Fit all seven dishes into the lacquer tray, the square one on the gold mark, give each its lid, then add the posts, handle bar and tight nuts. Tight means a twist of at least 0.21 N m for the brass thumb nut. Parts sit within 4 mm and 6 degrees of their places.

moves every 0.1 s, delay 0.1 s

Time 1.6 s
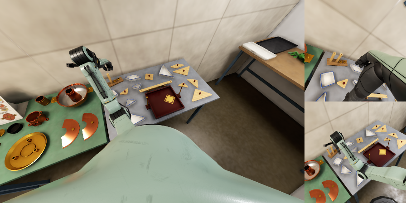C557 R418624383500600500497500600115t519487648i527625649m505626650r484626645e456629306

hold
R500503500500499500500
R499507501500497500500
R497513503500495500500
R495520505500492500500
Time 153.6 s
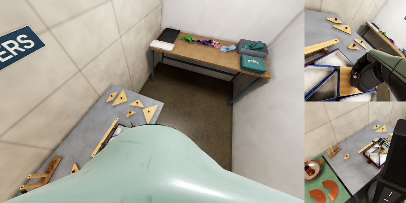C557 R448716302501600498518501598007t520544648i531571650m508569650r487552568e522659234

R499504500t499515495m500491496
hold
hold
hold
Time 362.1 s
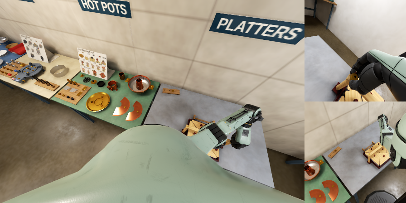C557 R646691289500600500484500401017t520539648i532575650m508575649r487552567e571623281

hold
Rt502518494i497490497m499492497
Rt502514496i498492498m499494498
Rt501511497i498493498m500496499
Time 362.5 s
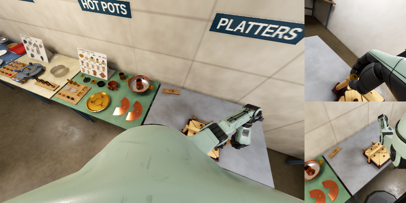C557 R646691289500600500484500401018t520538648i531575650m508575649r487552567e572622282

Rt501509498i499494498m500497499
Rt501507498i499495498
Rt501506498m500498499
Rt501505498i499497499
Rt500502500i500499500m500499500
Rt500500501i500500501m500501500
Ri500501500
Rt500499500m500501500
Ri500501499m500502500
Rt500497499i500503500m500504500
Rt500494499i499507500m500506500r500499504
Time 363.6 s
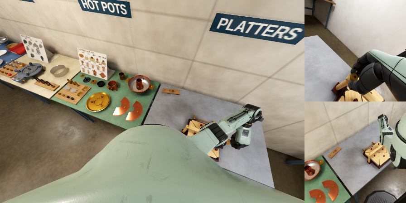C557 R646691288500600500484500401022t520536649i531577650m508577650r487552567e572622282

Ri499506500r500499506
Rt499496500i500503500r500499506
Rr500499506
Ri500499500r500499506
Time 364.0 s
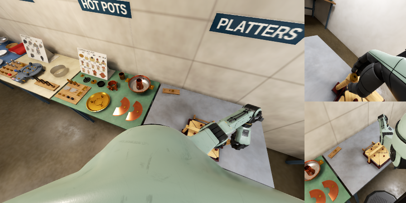C557 R646691289500600500484500401034t520530648i531584650m508583650r487550573e572622282

Rr500498505
Rr500499503
hold
hold
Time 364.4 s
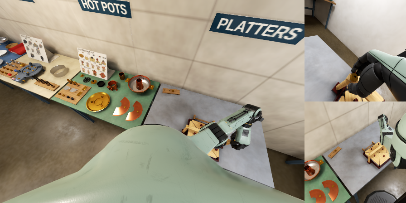C557 R646691289500600500484500401035t519529648i531583650m508583650r487548579e572622282

R500499499501496500500
R501499498501491500500
R500500498500486500500
R499500499499481500500
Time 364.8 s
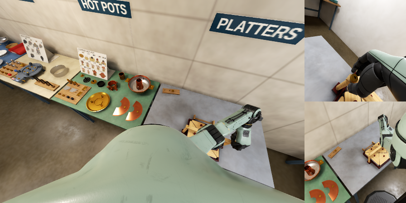C557 R646691288500600501493501400035t519529648i531583650m508583650r487549579e570625280

R499500500499474500500
R499499501500469500500
R499500500500467500500
R500500499500466499500
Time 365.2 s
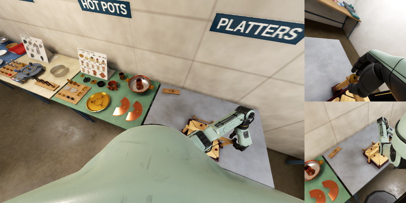C557 R646691287499600500534500406035t519529648i531583650m508583650r487549579e559636276

R501501500500466499500
R500500500500466500500
R500500500501466500500
R500501500501466499500
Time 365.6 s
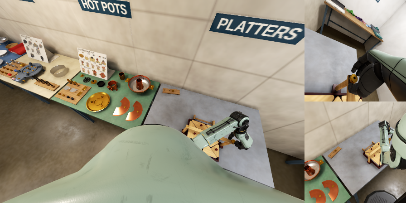C557 R646691287499600499572500430035t519529648i531583650m508583650r487549579e547647269

R499501500501466499500
R499500499501467500500
R500500500501467500500
R500501500501467500500
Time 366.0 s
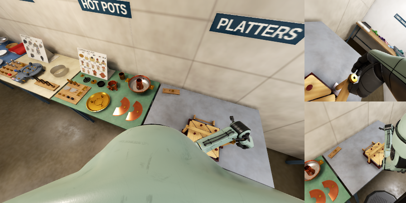C557 R647691286499600499598501481035t519529648i531583650m508583650r487549579e540652261

R500501500501468500500
R500501499501468500500
R500500499501468500500
R501500499501468500500
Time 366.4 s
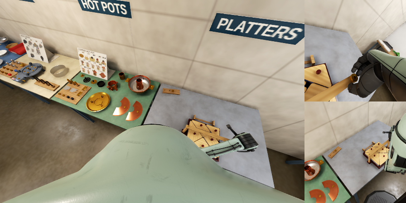C557 R648691286500600499595500531035t519529648i531583650m508583650r487549579e538654255

R500501500501467501500
R500500500501466501500
R501500500501466501500
R500500500501466501500
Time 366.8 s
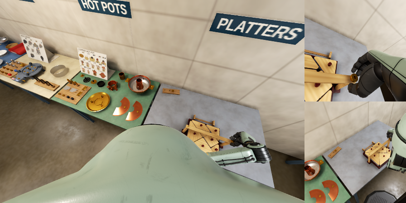C557 R648691286501600499568501573035t519529648i531583650m508583650r487549579e545651252

R500500500501466501500
R500500500501466501500
R500499500501466501500
R500499500500466501500
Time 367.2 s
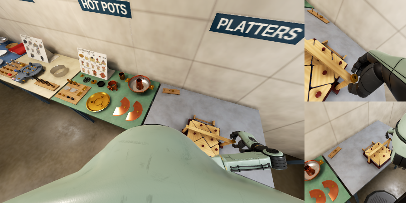C557 R649691287501600499529500596035t519529648i531583650m508583650r487549579e557644250

R500499500500466501500
R500499500500467501500
R500499499500471501500
R500499500500476501500
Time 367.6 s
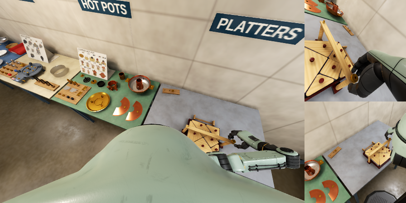C557 R649691288501600500473500596035t519529648i531583650m508583650r487549579e572631251

R500499500500482501500
R501499499500488500500
R501499498499493500500
hold
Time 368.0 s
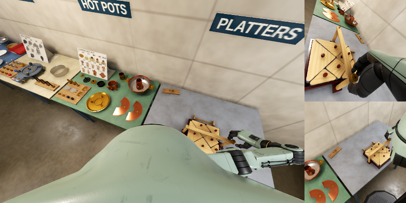C557 R649691288500600500450500587035t519529648i531583650m508583650r487549579e582619254

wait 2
Rt500501500i500498500m500498500
Rt500504500i500495500m500495500
hold
R500500500t500504500i500495500m500495500
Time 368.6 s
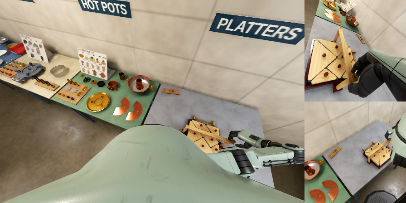C557 R649691288500600500449500586031t520530648i531581650m508581650r487549579e583618254

Rt500503500i500495500m501500500
Rt500503500i500495500m500501500
Rt500503500i500501500
Rt500504501
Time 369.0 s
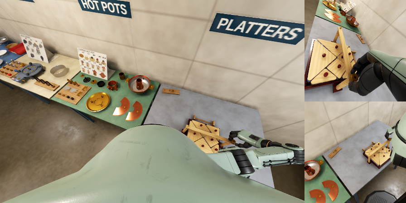C557 R649691288500600500449500586024t520535648i531576650m508579650r487549579e583617254

Rt500504500
Rt500505500
Rt500502499i500498499m500499499
Rt500510497i499493498m500494498r500500498
Rt501518494i498489497m500490497r500500496
Rt502522492i498488497m500489496
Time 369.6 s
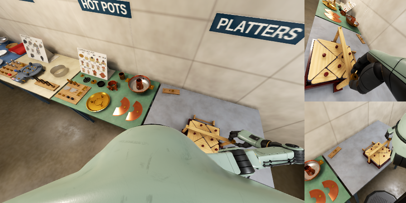C557 R649691287500600500449500586020t520539649i531577650m508579649r487549578e583617254

Rr500500496
Rr500500497
Rr500500497
Rr500501497
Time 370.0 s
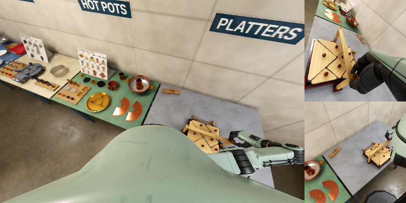C557 R649691288500600500449500586018t520540648i531576650m508578649r487549573e583617254

hold
R500500500500501500500r500501497
R500499500500505500500
R500499500500511500500r500501497
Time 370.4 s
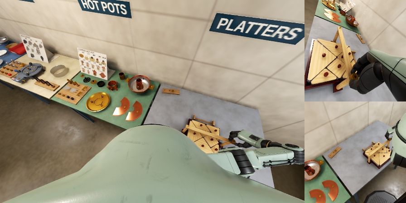C557 R649691287500600500451500587018t520540648i531576650m508578649r487550570e583618254

R500499500500517499500
R499499500500521499500
R499499501501523500500
R500500501501524500500
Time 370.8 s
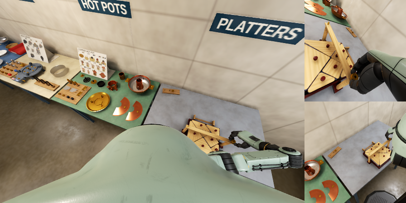C557 R649691287500600499471501596018t519540648i531576650m508578649r487551568e575628252

R500499501500524500500
R499499501500523499500
R500499501500523499500
R500499501500523500500
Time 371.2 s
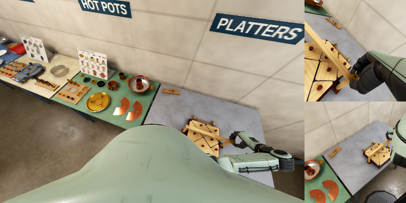C557 R649691287500600500512500599018t519540648i531576650m508578649r487551568e564639250

R500499501500523500500
R500500500500523499500
R500499500499524499500
R500499500499524500500
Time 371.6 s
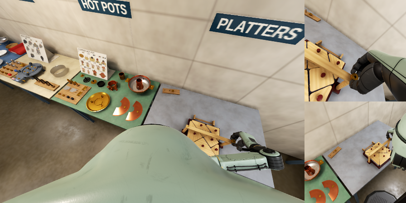C557 R648691286500600500546500589018t519540648i531576650m508577649r487551568e554646250

R501499500500523500500
R500499500500523499500
R500499500500523499500
R500499500499523500500
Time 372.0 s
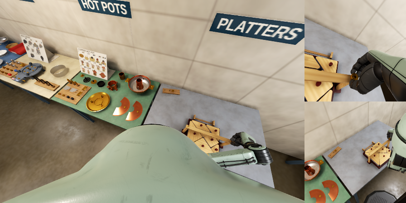C557 R648691286500600500574500567018t519540648i531576650m508577649r487551568e545651251

R501499500499523500500
R501498500500524500500
R501498500500524499500
R501499500499523499500
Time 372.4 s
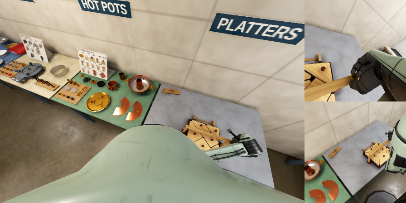C557 R647691286499600500593500536018t519540648i531576650m508577649r487551568e540653253

R500499500499523500500t504522493r500501500
R500499499500523500500
R501499499500524500500
R500499500499524500500
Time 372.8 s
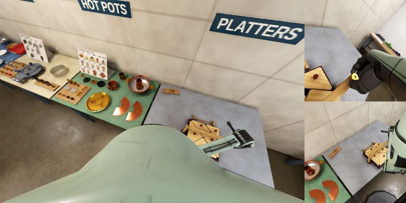C557 R647691286500600501600500502018t520540648i531576650m508577649r487551568e537654256

R500499500499523500500
R500499499499522501500
R500499499499518501500
R500499500499513500500
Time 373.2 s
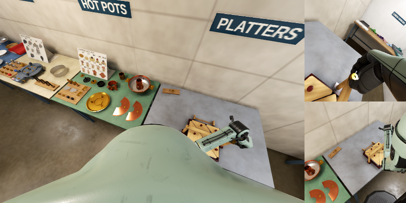C557 R646691286500600500595500468018t521540648i531576650m508577649r487552568e539653261

R500499499
hold
R500499499500500500500
hold
hold
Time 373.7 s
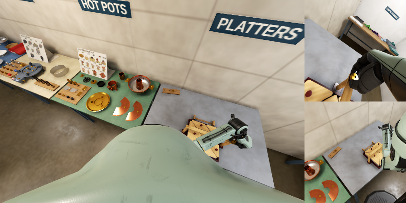C557 R646691286500600500592500460018t520540648i531576650m508577649r487552568e540652263

R500499499500505501500t502522492i498489496m499493497
R500499499500511501500
R500499500500517500500
R500499499500522500500
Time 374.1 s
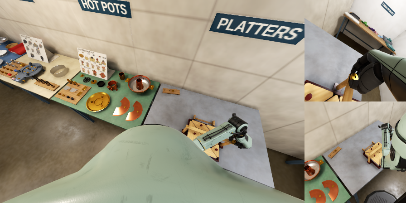C557 R646691287500600500587500450017t520540648i531576650m507577649r487552568e541651264

R500499499500525501500
R500500500500525501500
R500500499499525501500
R500500499499525501500
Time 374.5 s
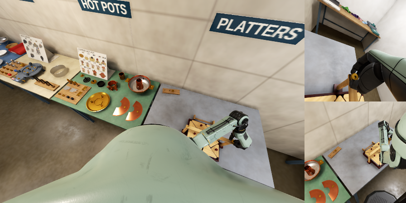C557 R646691287500600500562500422017t519540648i531576650m507577649r487552568e548646270

R500500499500525500500
R499499499500524500500
R499499498500524501500
R500500498500525501500
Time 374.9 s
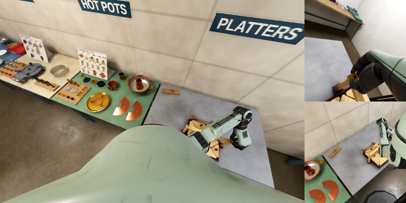C557 R646691288501600500530500404017t519540648i531576650m507577649r487552568e557639276

R499500498500525501500
R499499498500524501500
R499499498500520501500
R499499498500514501500
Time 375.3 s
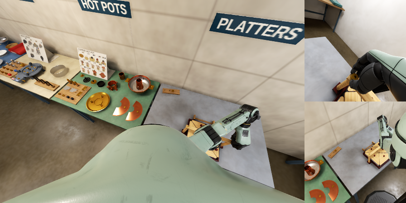C557 R646691288501600500493500400017t519540648i531576649m507577649r487552568e567627280

R498499498501507501500
hold
hold
R498499498500500501500t504519494i498490497m501495499
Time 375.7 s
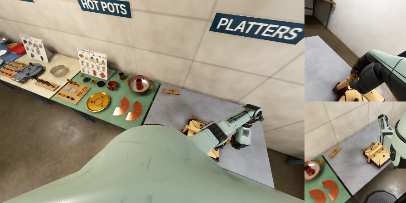C557 R646691288501600500484500401017t519540648i531576649m507576649r487552568e572622281

Rt503515496i499492498m501497500
Rt503512497i499494499m501498500
Rt502510497i499495498m500499499
Rt502509498i499496499m500499500
Rt502508498
Rt501506498i499497499m501500500
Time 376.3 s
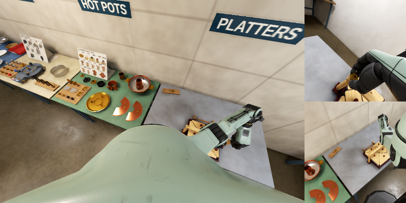C557 R646691288500600500484500401019t520538649i531576650m508577650r487552568e572622281

Rt500502499i500499499m500500499
Rt500501500i500500499
Rt500501500i500501500m500501500
Rt501500500
Rt500500499i500502500m500502500
Rt500498499i500503500m500504500
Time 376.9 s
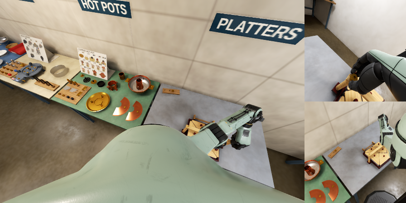C557 R646691288500600500484500401023t520536649i531577650m508578649r487552568e572622281

Rt500493499i500506500m500506500r500499503
Rt500493500i500504501r500497507
Rt500496500m500501500r500497508
Rr500498507
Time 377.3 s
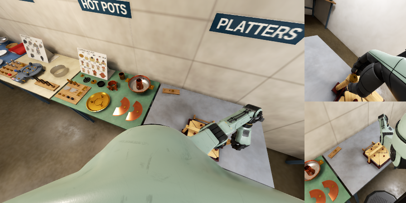C557 R646691288500600500484500401034t520530648i531582650m508584649r487550571e572622281

Rr500500505
hold
Rr500500502
hold
R500500500
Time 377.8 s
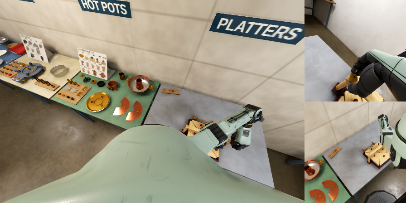C557 R646691288500600500484500401034t520529648i531582650m508583649r487548579e572622281

R500501499500496500500
R500501499500492500500
R499500499500486500500m500500501
R499499499500481500500
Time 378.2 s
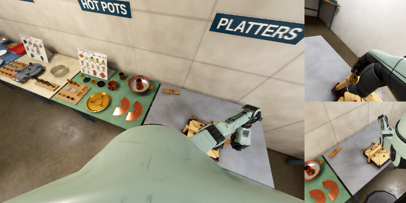C557 R646691288500600500492500400034t520529648i531582650m508583649r487548579e570625281

R499500500500474500500
R500500501500469499500
R500500500500466499500
R499500500500466499500
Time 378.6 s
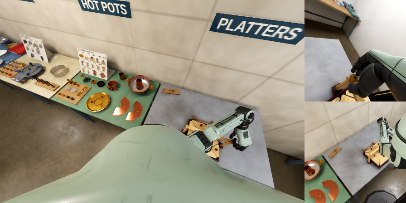C557 R646691287499600500534500406034t520529648i531582650m508583650r487548579e559636276

R500500500500466499500
R500500500500466500500
R500501500500466500500
R500501500501466499500
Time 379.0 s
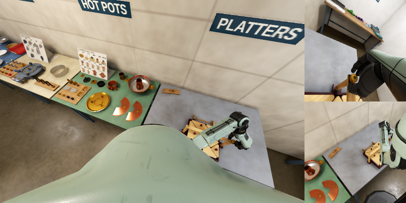C557 R646691286499600499576500435034t520529648i531582650m508583650r487548579e547647269

R500501500501466499500
R500500499501467500500
R500500500501467500500
R500500500501467500500
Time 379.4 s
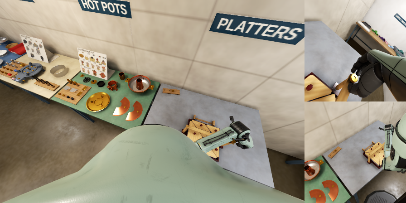C557 R647691286499600499598501481034t520529648i531582650m508583650r487548579e540652261

R500500500501467500500
R500500500501468500500
R500500500501468500500
R501500500501468500500
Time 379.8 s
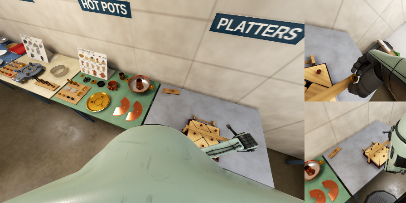C557 R648691286500600499595501531034t520529648i531582650m508583650r487548579e538654255

R501501500501467500500
R501500500501467501500
R501500500501466501500
R501500500501466501500
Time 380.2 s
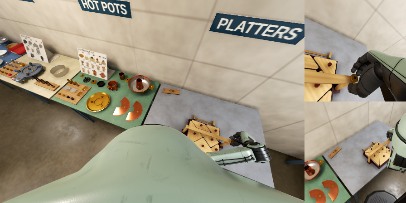C557 R649691287501600499568501573034t520529648i531582650m508583650r487548579e545651252

R500500500501466501500
R500499500501466501500
R499499500501466501500
R499499499500466501500
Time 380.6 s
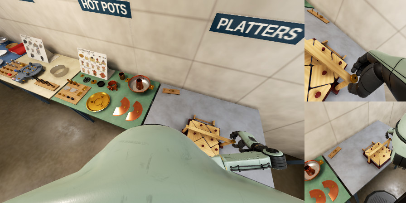C557 R649692287501600499523500597034t520529648i531582650m508583650r487548579e557644250

R500499499500467501500
R500499500500467502500
R500499500500470501500
R500499500500476501500
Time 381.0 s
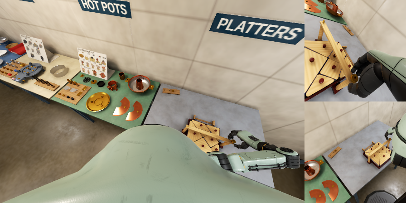C557 R649692288501600500478500598034t520529648i531582650m508583650r487548579e573631251

R500499500500482501500
R501499499500488500500
R500499498499493500500
hold
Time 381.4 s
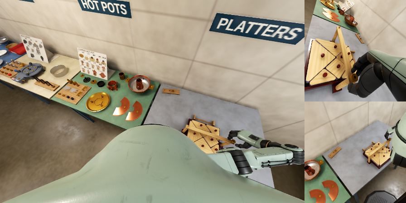C557 R649692288500600501451500587034t520529648i531582650m508583650r487548579e582619254

hold
hold
Rt500501501i499497500m500497500
Rt500504501i499494500m500494500
Rt500505500i500494500
